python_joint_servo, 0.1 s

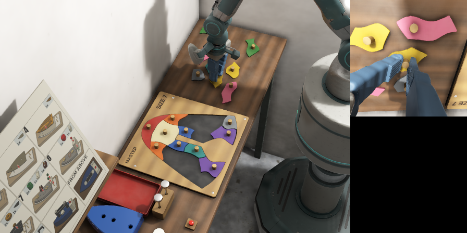R joints -2 36 122 7 22 11, 486 31 26, 1 5 -100, 26 96 5, 13. Torso joints 173. Camera 76 1197 1336, 28 -56 -78, -92 -39 -5
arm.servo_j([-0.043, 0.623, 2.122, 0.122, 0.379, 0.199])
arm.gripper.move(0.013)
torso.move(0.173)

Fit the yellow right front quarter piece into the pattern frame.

arm.servo_j([-0.042, 0.590, 2.125, 0.114, 0.410, 0.207])
arm.gripper.move(0.009)
